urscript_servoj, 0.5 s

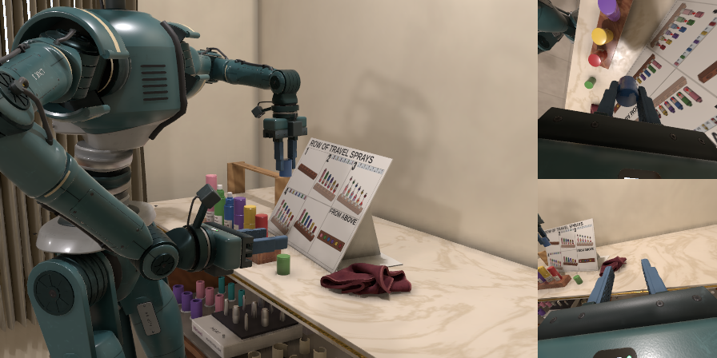R joints 67 76 -124 120 -113 -39 -15, 372 -185 209, 64 77 -8, 77 -64 1, 45. L joints 103 98 -112 132 82 -83 0, 286 383 229, 2 -1 -100, 57 82 0, 31. Torso joints 510. Base. Camera 581 -1104 497, -22 96 -20, 98 22 0
servoj([1.1614, 1.3304, -2.1595, 2.0922, -1.9666, -0.6814, -0.2585]) # right
rq_move(150) # right
servoj([1.7891, 1.7123, -1.9591, 2.3098, 1.4269, -1.4476, 0.0011]) # left
rq_move(184) # left
set_torso([0.510])
set_base([0.000, 0.000, 0.0000])

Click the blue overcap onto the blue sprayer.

servoj([1.1614, 1.3296, -2.1590, 2.0917, -1.9645, -0.6806, -0.2595]) # right
servoj([1.7889, 1.7093, -1.9598, 2.3073, 1.4277, -1.4475, 0.0014]) # left
rq_move(255) # left
set_base([-0.012, -0.010, 0.2621])
